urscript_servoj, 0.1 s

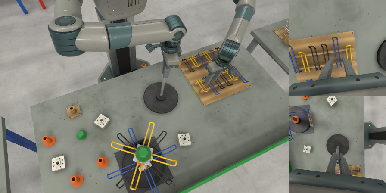R joints 104 13 -98 99 -77 83 9, 555 30 239, 0 0 -100, -97 25 0, 14. L joints 81 52 -95 102 -98 79 50, 593 325 51, 0 0 -100, 0 -100 0, 38. Torso joints 723. Base. Camera 975 -267 944, -43 20 -88, 40 92 1
servoj([1.8146, 0.2235, -1.7056, 1.7213, -1.3503, 1.4573, 0.1493]) # right
rq_move(228) # right
servoj([1.4094, 0.9097, -1.6651, 1.7738, -1.7166, 1.3744, 0.8806]) # left
rq_move(180) # left
set_torso([0.723])
set_base([0.000, 0.000, 0.0000])

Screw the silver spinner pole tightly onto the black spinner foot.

servoj([1.8523, 0.2144, -1.7523, 1.7179, -1.3163, 1.4241, 0.7498]) # right
rq_move(255) # right
set_base([0.000, 0.000, -0.0004])
